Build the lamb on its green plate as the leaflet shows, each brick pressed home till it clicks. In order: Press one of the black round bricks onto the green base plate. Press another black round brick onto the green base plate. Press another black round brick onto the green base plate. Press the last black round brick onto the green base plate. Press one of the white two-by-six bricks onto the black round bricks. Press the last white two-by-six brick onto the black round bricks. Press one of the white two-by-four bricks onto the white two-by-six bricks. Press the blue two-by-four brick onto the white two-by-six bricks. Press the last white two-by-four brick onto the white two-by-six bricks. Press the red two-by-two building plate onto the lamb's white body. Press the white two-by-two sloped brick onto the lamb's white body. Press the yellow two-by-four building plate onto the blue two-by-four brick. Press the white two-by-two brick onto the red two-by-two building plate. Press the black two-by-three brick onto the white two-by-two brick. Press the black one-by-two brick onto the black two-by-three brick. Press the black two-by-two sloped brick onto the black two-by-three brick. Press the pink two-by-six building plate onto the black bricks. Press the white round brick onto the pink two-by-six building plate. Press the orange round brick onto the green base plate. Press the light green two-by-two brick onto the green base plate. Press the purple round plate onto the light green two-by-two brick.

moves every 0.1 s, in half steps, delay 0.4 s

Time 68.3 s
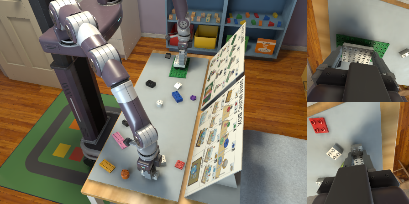C545 R486712367500600500464500407031e455612410 L532704539500600500475500403094e506584546

R529460634503498500500 L396506592501470502500
R532474637503496500500 L411512578500476503500
R532480637503496500500 L431514558498484501500
R531484640503496500500 L454514538500492500500
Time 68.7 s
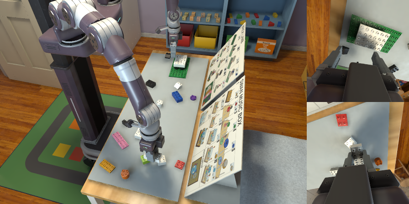C545 R490698385500600499464499407031e461587417 L514699555501600499493500400094e501574558

R531488640 L476510521503496500500
R533490641502496499500 L489504509
R531494640 L497502502
R531496640503496500500
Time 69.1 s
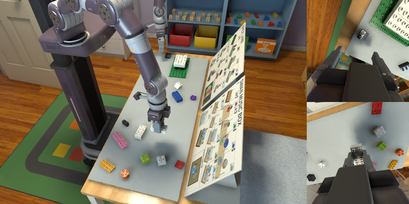C545 R496693409500600499466499406031e467578428 L500701568500600499505499400094e499574568

R531498640503496500500
R533500641
R533502641503496498500
R531502640
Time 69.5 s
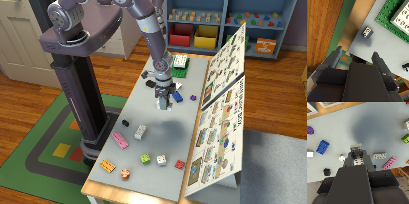C545 R503691442500600499469499405031e476571452 L498701570500600500506500400094e498575570

R529504639503498500500
R531506640503496500500
R531508640
R530510638
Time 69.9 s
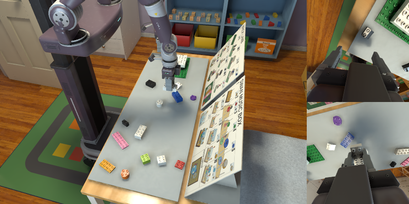C545 R510690471500600499471499404031e480572472 L498701570500600500506500400094e498575570

R530512638502498499500
R532516637502496499500
R529518627
R524520610
